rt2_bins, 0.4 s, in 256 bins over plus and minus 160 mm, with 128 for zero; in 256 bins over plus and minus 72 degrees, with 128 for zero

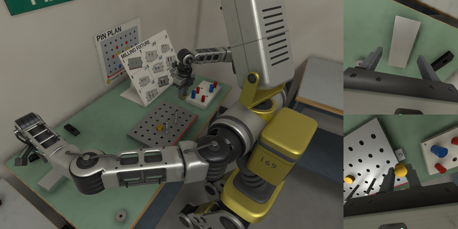R 431 -140 103, 0 0 -100, -1 -100 0, 29. L 524 490 76, 0 0 -100, 96 27 0, 83. Base. Camera -83 535 740, 48 -56 -67, -74 -67 2

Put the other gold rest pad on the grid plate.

0 119 201 118 127 129 144 211 128 128 128 128 128 128 64 128 128 128
